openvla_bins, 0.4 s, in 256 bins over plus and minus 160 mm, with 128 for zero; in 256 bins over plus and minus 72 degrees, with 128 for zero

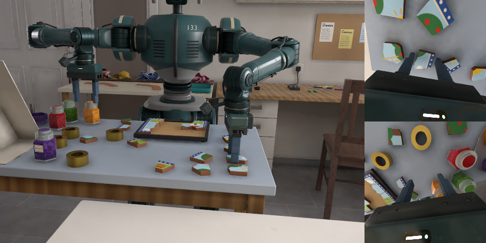R -333 -79 1125, -2 96 27, -96 -9 26, 61. L 141 89 894, -2 96 27, 2 -27 96, 53. Base. Camera 343, 2 -96 -27

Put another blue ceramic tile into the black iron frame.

128 128 128 128 128 128 142 128 125 128 128 128 128 91 128 128 128
